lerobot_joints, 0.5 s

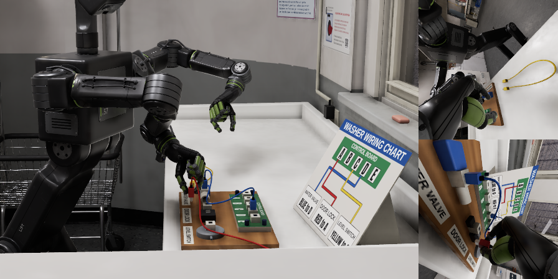R joints 94 2 -122 124 43 -112 85, 381 -73 943, 31 -70 -65, 91 41 0, 4, tips 17 33 124, 16 58 126, 7 45 62, -10 43 56, -22 42 51. L joints 34 98 -44 104 143 -83 -148, 320 372 1023, 40 -41 -82, 72 70 0, 17, tips 15 -24 125, 15 -70 126, 7 -43 74, -10 -40 66, -22 -39 59. Torso joints 456. Base. Camera 1052 -1691 1478, -35 91 -22, 93 36 0
{"right_j1.pos": 93.6, "right_j2.pos": 1.9, "right_j3.pos": -121.9, "right_j4.pos": 123.9, "right_j5.pos": 42.8, "right_j6.pos": -112.5, "right_j7.pos": 84.7, "right_grip.pos": 4, "right_thumb_x.pos": 16.6, "right_thumb_y.pos": 32.8, "right_thumb_z.pos": 124.2, "right_index_x.pos": 15.7, "right_index_y.pos": 58.1, "right_index_z.pos": 125.7, "right_middle_x.pos": 6.8, "right_middle_y.pos": 45.2, "right_middle_z.pos": 62.5, "right_ring_x.pos": -10.3, "right_ring_y.pos": 43.4, "right_ring_z.pos": 56.0, "right_little_x.pos": -21.9, "right_little_y.pos": 42.2, "right_little_z.pos": 50.9, "left_j1.pos": 34.0, "left_j2.pos": 97.6, "left_j3.pos": -43.7, "left_j4.pos": 103.5, "left_j5.pos": 143.4, "left_j6.pos": -83.3, "left_j7.pos": -147.6, "left_grip.pos": 18, "left_thumb_x.pos": 15.4, "left_thumb_y.pos": -24.2, "left_thumb_z.pos": 124.5, "left_index_x.pos": 15.2, "left_index_y.pos": -69.7, "left_index_z.pos": 125.5, "left_middle_x.pos": 6.6, "left_middle_y.pos": -43.2, "left_middle_z.pos": 74.3, "left_ring_x.pos": -9.8, "left_ring_y.pos": -40.5, "left_ring_z.pos": 65.9, "left_little_x.pos": -21.5, "left_little_y.pos": -39.5, "left_little_z.pos": 59.3, "t1.pos": 456.1, "forward.pos": 0.0, "left.pos": 0.0, "turn_left.pos": 0.0}

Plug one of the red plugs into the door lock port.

{"right_j1.pos": 93.6, "right_j2.pos": 1.1, "right_j3.pos": -123.3, "right_j4.pos": 121.8, "right_j5.pos": 41.6, "right_j6.pos": -111.5, "right_j7.pos": 83.0, "right_grip.pos": 0, "right_thumb_x.pos": 18.5, "right_thumb_y.pos": 51.2, "right_thumb_z.pos": 118.1, "right_index_x.pos": 18.9, "right_index_y.pos": 39.4, "right_index_z.pos": 118.3, "right_middle_x.pos": 6.7, "right_middle_y.pos": 45.2, "right_middle_z.pos": 62.7, "right_ring_x.pos": -10.4, "right_ring_y.pos": 43.4, "right_ring_z.pos": 55.8, "right_little_x.pos": -21.5, "right_little_y.pos": 41.9, "right_little_z.pos": 50.4, "left_j1.pos": 34.0, "left_j2.pos": 97.6, "left_j3.pos": -43.7, "left_j4.pos": 103.5, "left_j5.pos": 143.4, "left_j6.pos": -83.3, "left_j7.pos": -147.6, "left_grip.pos": 18, "left_thumb_x.pos": 15.6, "left_thumb_y.pos": -23.6, "left_thumb_z.pos": 124.5, "left_index_x.pos": 15.2, "left_index_y.pos": -69.9, "left_index_z.pos": 125.6, "left_middle_x.pos": 6.6, "left_middle_y.pos": -43.3, "left_middle_z.pos": 74.5, "left_ring_x.pos": -9.8, "left_ring_y.pos": -40.5, "left_ring_z.pos": 65.7, "left_little_x.pos": -21.4, "left_little_y.pos": -39.4, "left_little_z.pos": 59.0, "t1.pos": 456.1, "forward.pos": 0.1, "left.pos": 0.0, "turn_left.pos": 0.0}
